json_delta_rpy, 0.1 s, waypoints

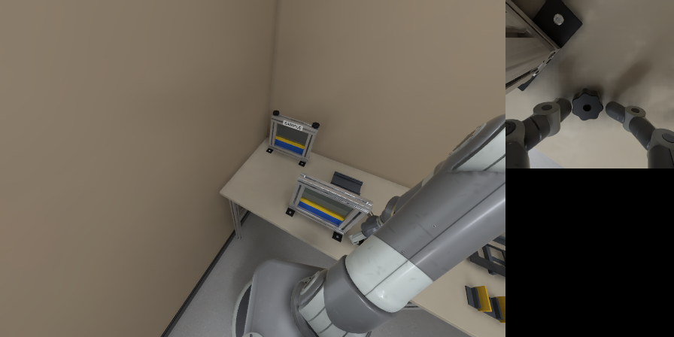R 362 -267 30, 0 0 -100, 37 -93 0, 41, tips 0 -34 175, 30 124 158, 0 30 178, -30 123 159. Base. Camera 16 171 821, 64 12 -76, 19 -98 0

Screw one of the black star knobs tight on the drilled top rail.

{"arm": {"position": {"x": 0.4, "y": 0.4, "z": -3.1}, "rotation": {"roll": -0.1, "pitch": -0.2, "yaw": 0.0}, "grip": 0.21, "thumb": {"thumb_x": 0.0, "thumb_y": 4.0, "thumb_z": 0.0}, "index": {"index_x": 0.0, "index_y": 0.3, "index_z": -0.4}, "middle": {"middle_x": 0.0, "middle_y": -5.0, "middle_z": 0.2}, "ring": {"ring_x": 0.0, "ring_y": 2.5, "ring_z": -2.4}}}
